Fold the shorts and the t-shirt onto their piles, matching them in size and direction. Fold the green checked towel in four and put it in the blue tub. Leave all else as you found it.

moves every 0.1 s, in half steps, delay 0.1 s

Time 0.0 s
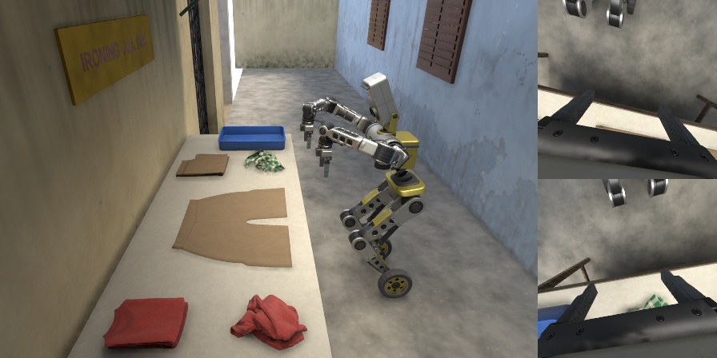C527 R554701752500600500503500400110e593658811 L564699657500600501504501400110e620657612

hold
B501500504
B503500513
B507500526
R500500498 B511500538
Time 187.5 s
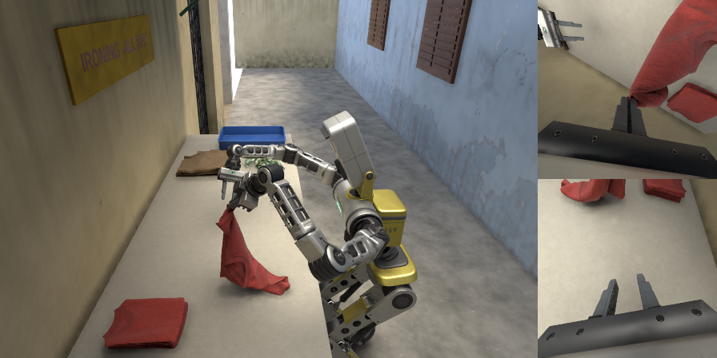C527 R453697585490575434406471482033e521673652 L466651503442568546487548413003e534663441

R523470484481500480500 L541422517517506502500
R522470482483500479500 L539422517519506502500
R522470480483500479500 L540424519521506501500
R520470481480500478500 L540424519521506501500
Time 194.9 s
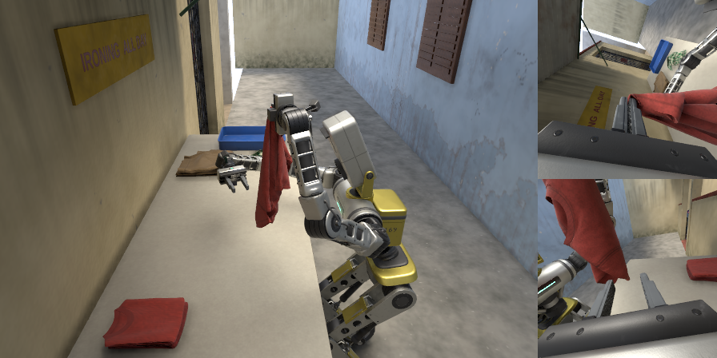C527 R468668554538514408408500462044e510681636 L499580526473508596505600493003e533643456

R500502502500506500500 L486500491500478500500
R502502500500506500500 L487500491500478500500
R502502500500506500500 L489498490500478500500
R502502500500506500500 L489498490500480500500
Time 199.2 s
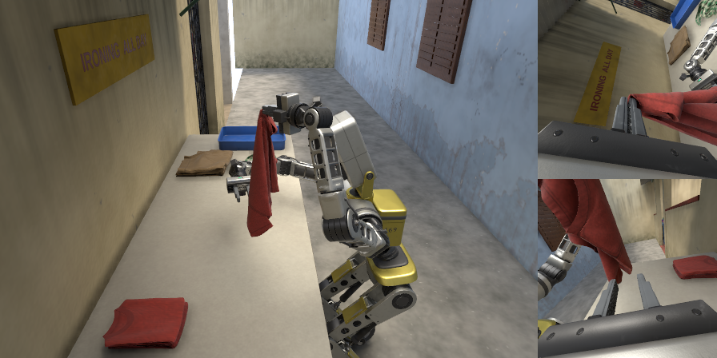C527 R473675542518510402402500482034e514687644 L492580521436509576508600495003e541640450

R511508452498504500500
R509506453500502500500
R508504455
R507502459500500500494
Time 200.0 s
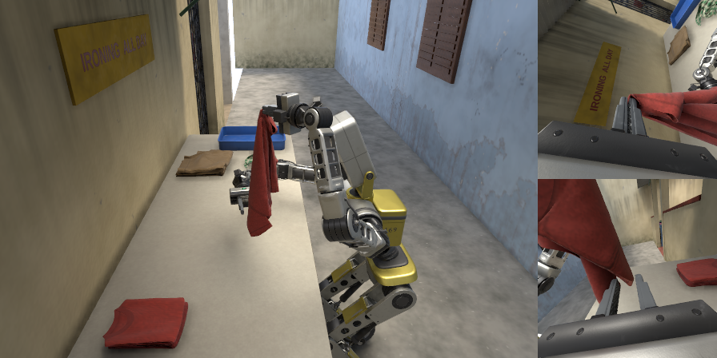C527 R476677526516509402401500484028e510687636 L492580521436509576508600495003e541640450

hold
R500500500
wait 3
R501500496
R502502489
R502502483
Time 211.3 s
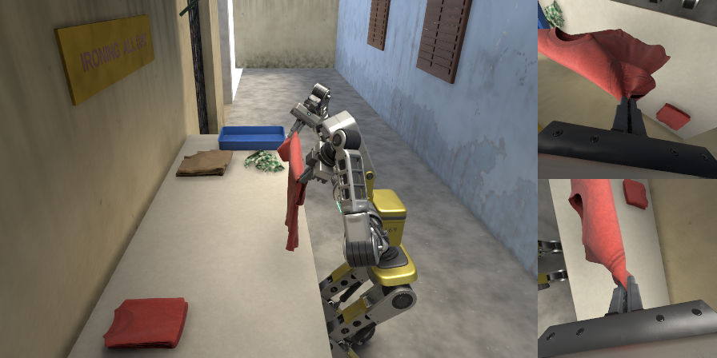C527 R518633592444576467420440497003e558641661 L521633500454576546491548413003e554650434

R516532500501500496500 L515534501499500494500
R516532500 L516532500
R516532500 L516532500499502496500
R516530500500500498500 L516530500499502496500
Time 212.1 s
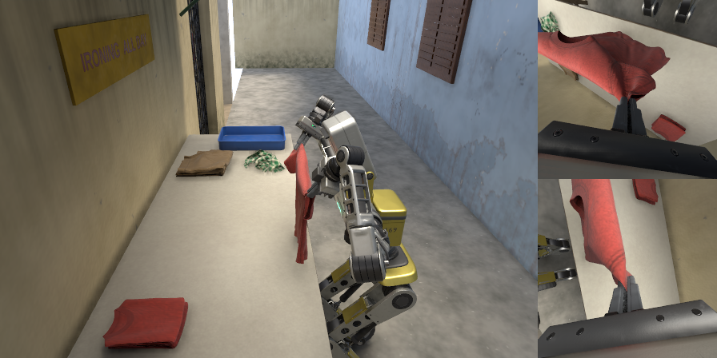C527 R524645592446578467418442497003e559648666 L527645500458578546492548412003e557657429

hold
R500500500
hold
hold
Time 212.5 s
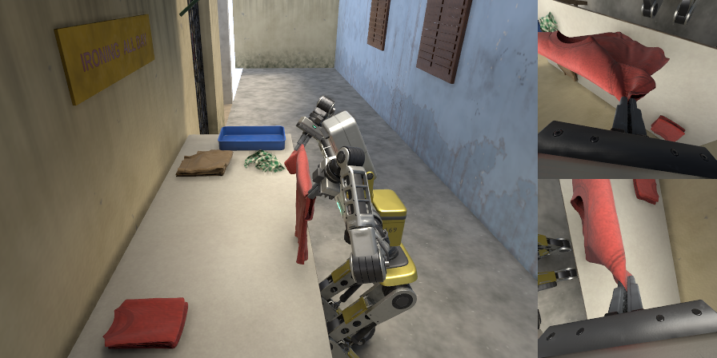C527 R524645592446578467418442497003e559648666 L528645500459579546493547412003e557657429

R487504499 L487504499498500500500
R473510498 L473510498497498503500e500502500
R458516498 L456516498497498503500e498504499
R448520498 L448520498495498505500
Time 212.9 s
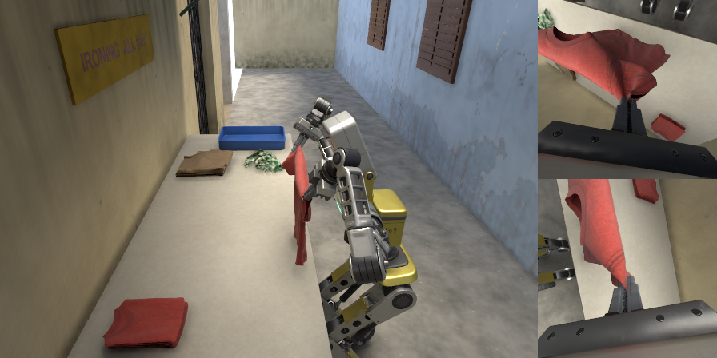C527 R519647592446578467418443497003e557649666 L522647500457579544493546411003e556658429

R436526499 L438524499495498505500
R432528498 L432528498493496506500
R430528498e483510498 L429530497493496506500
R432530498e483508496 L431530496493498506500
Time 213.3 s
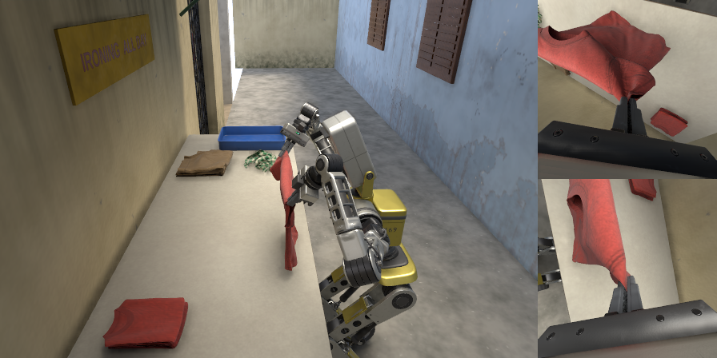C527 R506652592447578467418443497003e553651666 L509652500454579540493542409003e553659430

R432530498e478510495 L432530498493498506500
R432532498e476510493 L432532498493496506500
R432534498e476510493 L432532498493496506500
R432534498e475508492 L434534498493496506500
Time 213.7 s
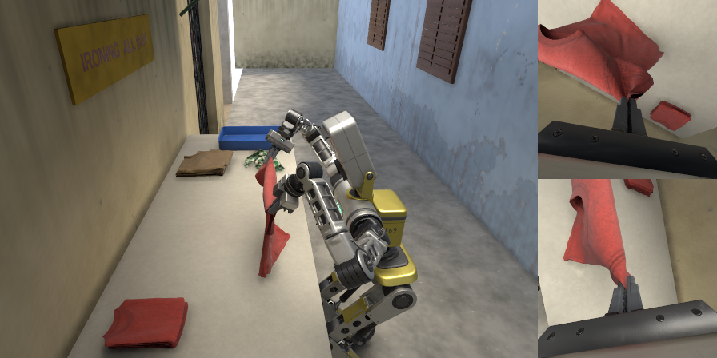C527 R489660591447578467418443497003e547653665 L492660499449579534493536407003e547662432

R434536498 L434536498493498506500
R436538499 L436538497493498506500
R438540499500500500500 L437542497493496504500e485506506
R440544498 L440544498495496503500
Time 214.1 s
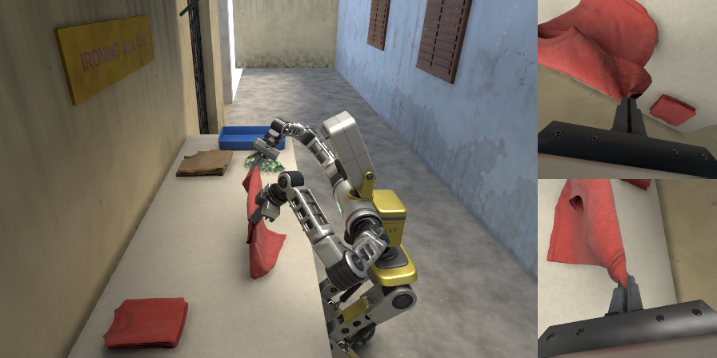C527 R476668591447578467418443497003e543655663 L479668499446579530494531405003e544664433

R442548498 L442548498495498503500
R444552499500500500500 L444552499494498501500
R446554499 L448554498494498501500
R448554498 L450554498495498503500
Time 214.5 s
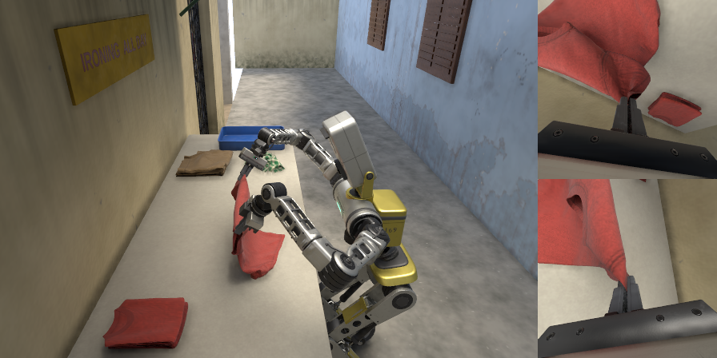C527 R462681590447578467418443497003e535659660 L465681498445580524495526404003e538667435

R450556498500500498500 L450556498492498502500
R452558499e479514489 L451558500492498502500
R452558499 L452558499494498501500
R454558499500500500500 L454558497494498501500
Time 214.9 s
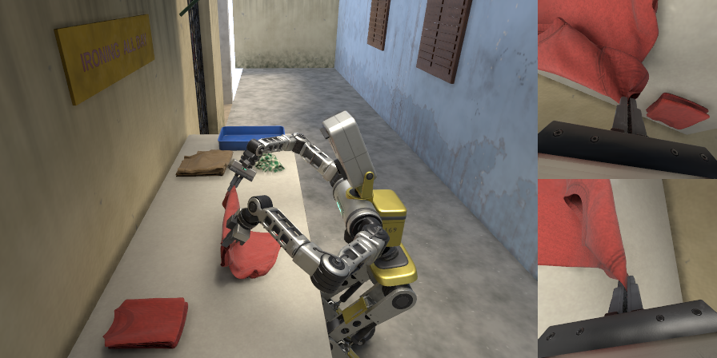C527 R451693590448579467417444497003e530663658 L454693498443580520496521402003e533671438

R454560499500500498500 L454560497494498501500
R454560499500500498500 L454560499496498499500
R456560498500500498500 L454560499496498499500
R456562498 L456560498496498499500
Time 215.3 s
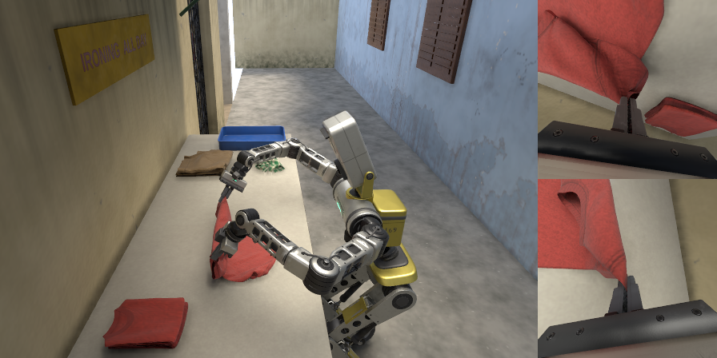C527 R441707589450580467416446497003e524668653 L444707497444581516498518402003e528676442

R457562500501502498500 L458562498496498499500
R457560500501502496500 L458562498496498499500e475516525
R460556497499500496500 L461556499495498497500e477510526
R467550498499500496500 L465548500495500497500
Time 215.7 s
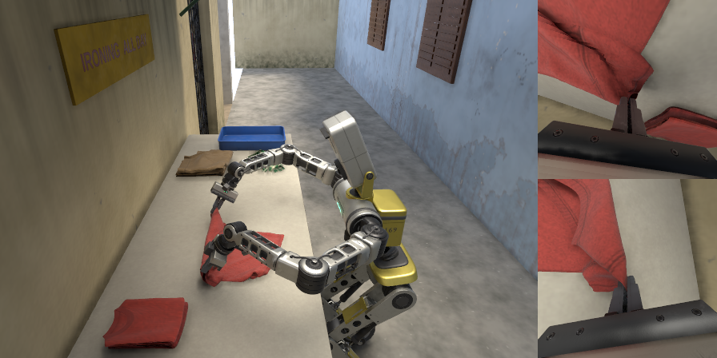C527 R431720589452581467415448497003e517674648 L434720497445583512500514401003e522680448

R473538500499500496500 L473538500495500497500
R482526500 L481528498
R490514500 L491514498498498499500
R498504499502500500500 L498504500
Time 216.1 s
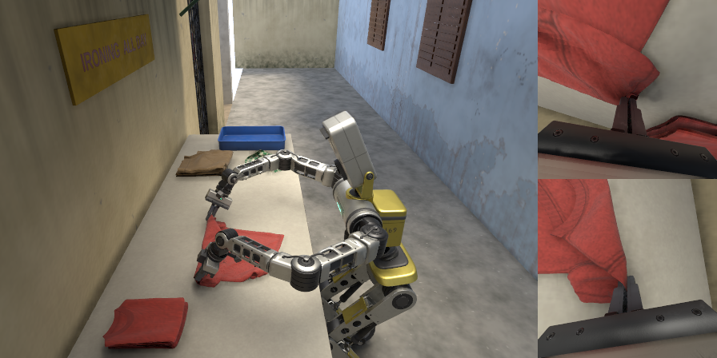C527 R427727589453582467414450497003e515678644 L430727497446584510500512401003e520682451

hold
L500498500500500502500
hold
hold
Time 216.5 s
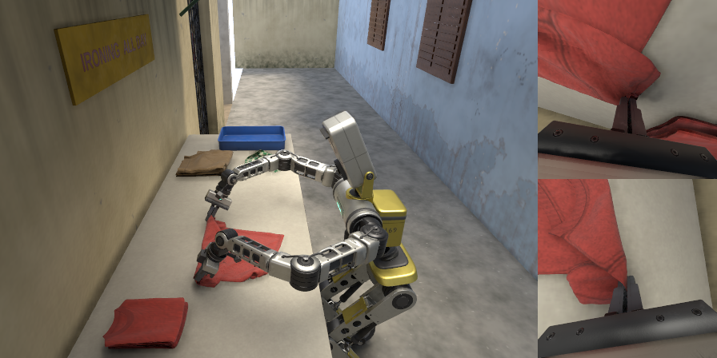C527 R427727589454582468413450497003e514678644 L430727497446584509500511401003e519682451

R499498502500500500509 L500500498500500500509
R495496505500500500523 L497498497500500500523
R494488508 L497494495503496497500
R494480510 L498486492505492497500
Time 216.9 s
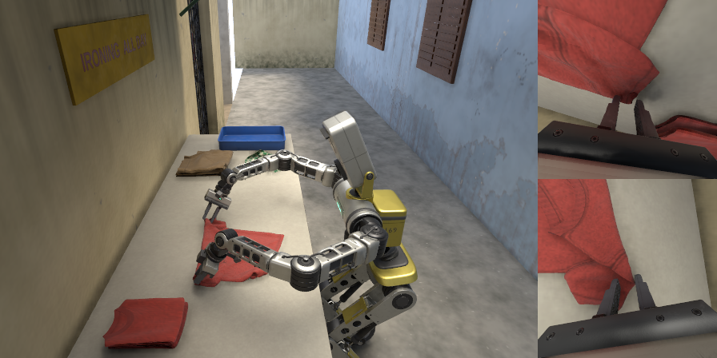C527 R426726590454583468413450497026e514678643 L430726496447584510502512401026e519682452

R496464517 L498468484511484493500
R497452523e507474504 L497450478515478492500
R499448523 L498442482517476492500
R500450518500500498500 L499444486516476490500
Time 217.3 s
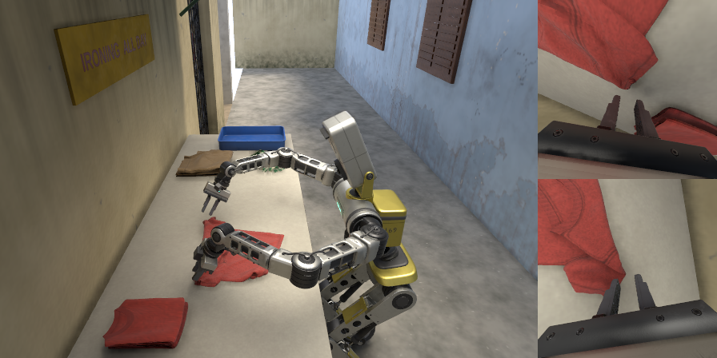C527 R425717594453582468414450497026e515675644 L429718493449585510514520403026e519679452

R500458510499500494500 L500452492515474486500
R502462501500500492500 L501462498515472484500
R504466499500500490500 L504466501515472484500
R506468499499500488500 L507466502515472484500
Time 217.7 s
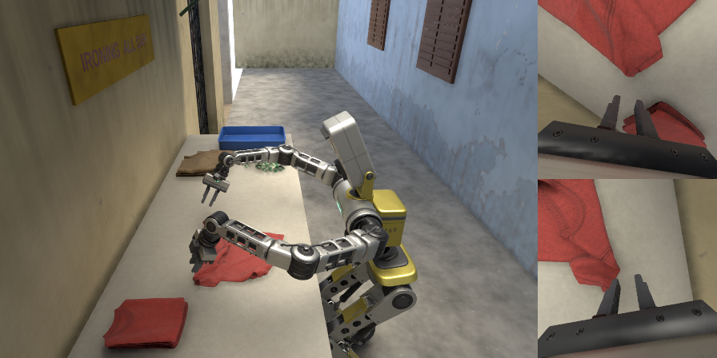C527 R426707595458585467411455497026e515670642 L430707491457590511539530413026e517674456

R508468498499500488500 L508468500513472485500
R510468498500500490500 L510470500513472485500
R514470499500500490500 L513470501515472484500
R516472498500500490505 L513470503515472484505
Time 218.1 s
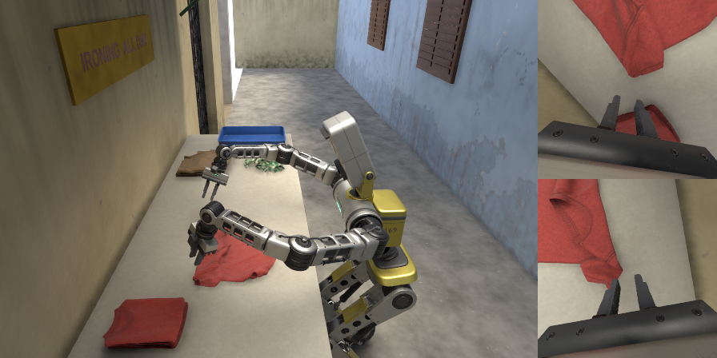C527 R428700595466588467407463497026e513666638 L432700491466593513560532427026e516670461

R517474496501500487500 L515472504515472484500
R517474494501500487500 L517474504514472482500
R519474493500498490500 L519478504512472483500
R523478494500500490500 L522478505513472485500
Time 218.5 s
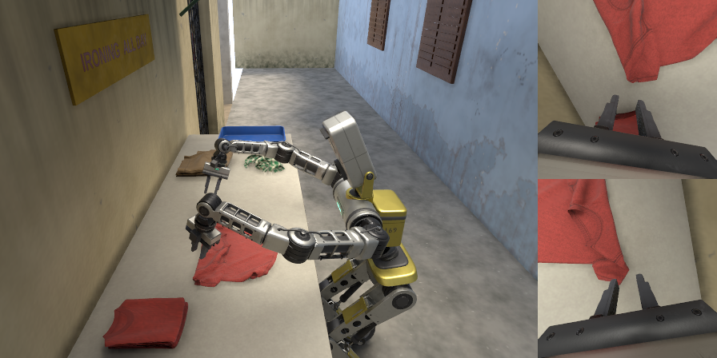C527 R432694594474591467404471497031e513663634 L436694492475595517578530446031e515666465

R525480492500500490500 L524480507515472484500
R526480488500500490500 L527482508515472484500
R528484487499500488500 L529484508515472484500
R532486486499500488500 L531484509515472484500
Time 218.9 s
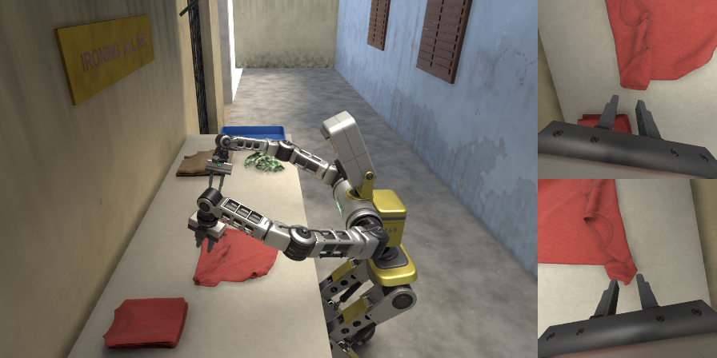C527 R437691592480592466403478497031e513661634 L441691494481596522590526465031e515665465

R534488486499500488500 L531488511513472485500
R533490484500500490500 L532490513513474485500
R531494482500498490500 L532494513513474485500
R529496483500498490505 L529498511513476487505
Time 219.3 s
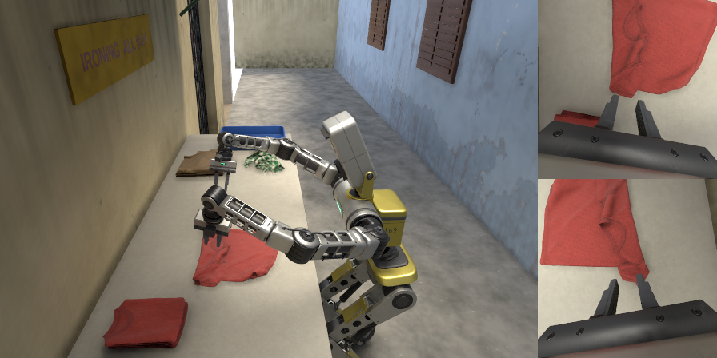C527 R445688588489593466401487497031e514659634 L449688497488595530598516490031e518665460

R525498486500500492500 L525500508510482489500
R518498489 L518498506506488492500
R509500494500500498500 L509498504
hold
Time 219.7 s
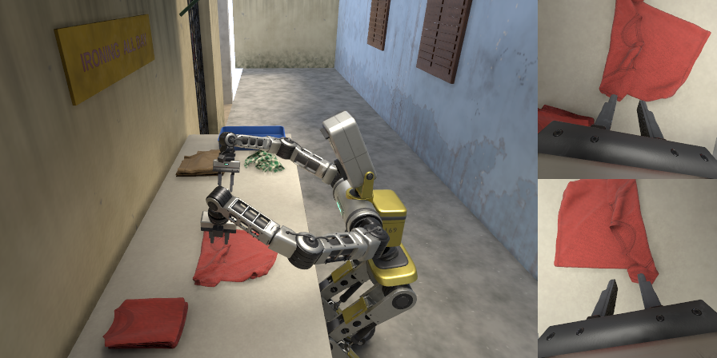C527 R449688586493594466400491497036e515659635 L453688498490594534599510500036e519666456

hold
hold
L500500502
hold
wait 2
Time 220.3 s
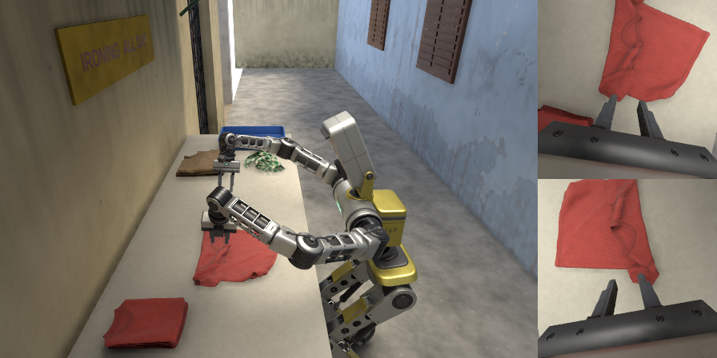C527 R449688586493594466400491496036e515659635 L453688498490594534599510500036e519666457

R497508495502500500500 L497510505500500498500
R490518486503500497500 L495520514497498497500
R485532479505500497500 L493532520495498495500
R481542474505500497500 L491540523495498495500
R478548470507500494500 L492548525492498494500
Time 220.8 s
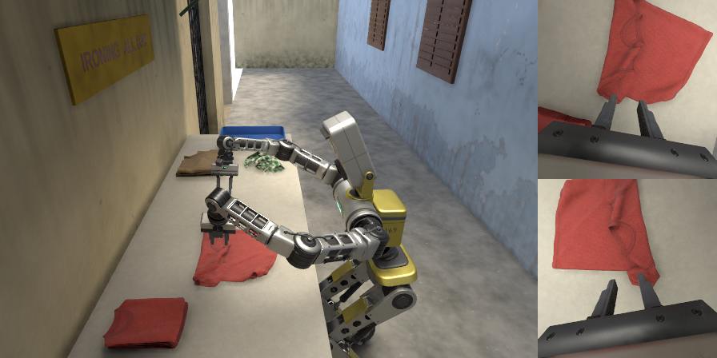C527 R447693582495595469400493496036e512661629 L451693502493595531600507501036e517668459

R478554468509500494500 L492554527490498494500
R481560472511500495500 L490560527492498494500
R483562473511502495500 L492562525492498494500
R486564477509502494500 L495564522490498492500
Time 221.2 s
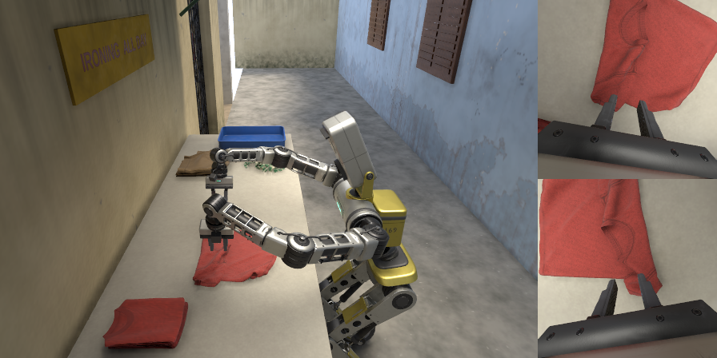C527 R443705576499597475400498496036e507666618 L449705508497597525600502502036e513672465

R489564482509500494496 L496564517490498492496
R493566487509500496500 L497566513492498494500
R495568489507500496500 L498568511495498495500
R499564494 L499562506
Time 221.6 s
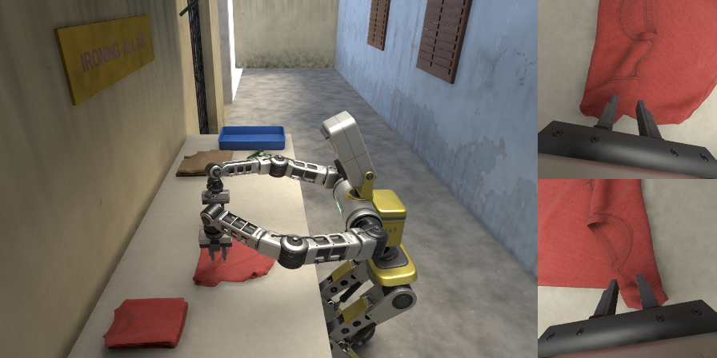C527 R441718572503598481400502496032e505671611 L449718511502598519600498503032e511676468

R501556496 L499556504
R501542498 L500544502
R500530498 L500530500
R500516500 L500514500
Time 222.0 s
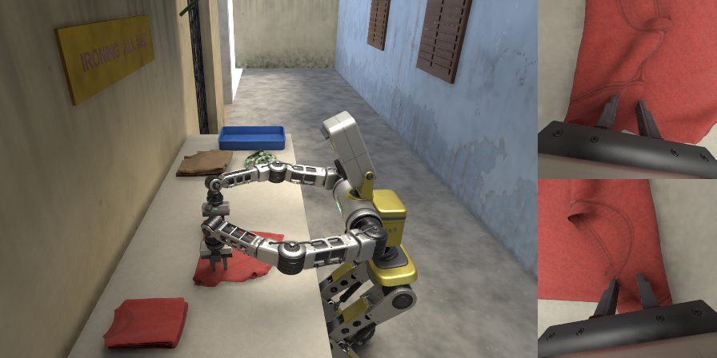C527 R441731571504598483400503496032e504678611 L449731512503598518600497504032e510683468

hold
hold
R502510501501500498494 L502510500500500498494
R504510501501500498490 L504510499500500498490
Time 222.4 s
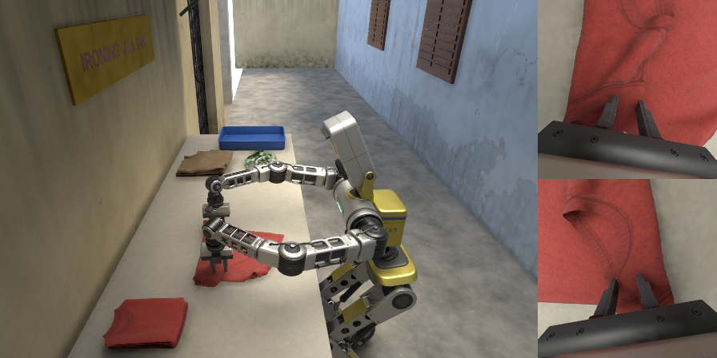C527 R441731571503598483400502497032e504678612 L449731512502598518600498504032e511683468

R506510501 L506510499
R508510500499500496493 L508510500499500496494
R508510500 L508510500
R508510500499500496495e504494507 L510510500499500496494
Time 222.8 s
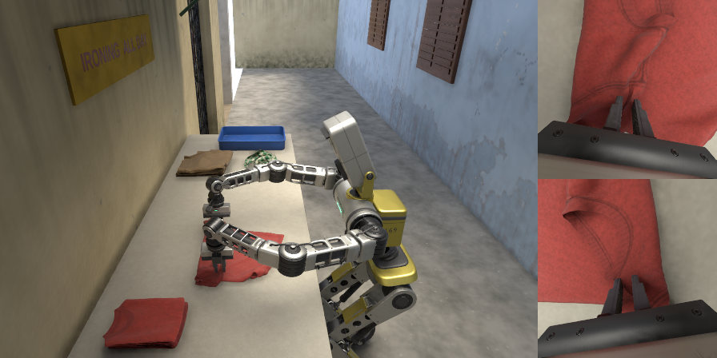C527 R441731571503598483400502497017e504678613 L449731512501598518600498504017e511683467

R510510500e502496508 L510510500
R510510500501500498494 L510510500499502496494
R513510501501498498494 L513510501499502496494
R515510501 L515510501
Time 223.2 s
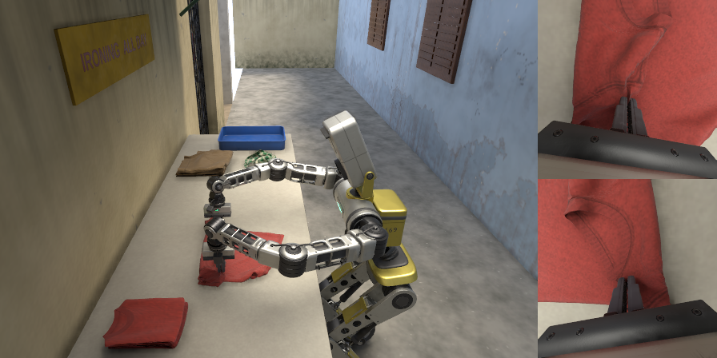C527 R442731571502598483400502497004e504676615 L450731512502598517600498503004e511682466

R513510501501500496500
hold
hold
hold
R500504500500500498500 L500504500500500500500
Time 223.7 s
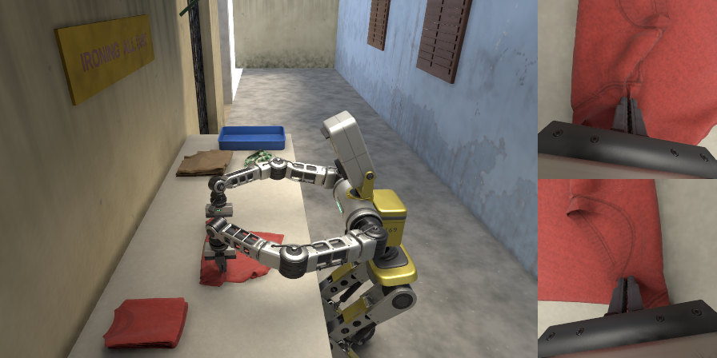C527 R444731571503598483400502497004e504676616 L451731512502598517600498503004e512682465

R496500499499500502500 L494498499500500502500
R489492498499500506495 L484490500501500506500
R482484500498500509500 L475480500502500510495
R479478499497500513500 L473470498501500514500
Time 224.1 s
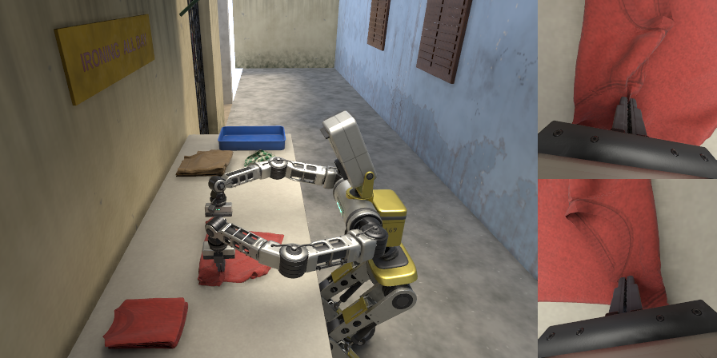C527 R442730571499598482400499497002e505675617 L449730512498598518600501503002e512682465

R477476499497500515500 L471468499501500514500
R477474499497500515500 L469468499501500514500
R475476500497500513500 L469470499501500514500
R477478499497500513500 L473472498501500514500
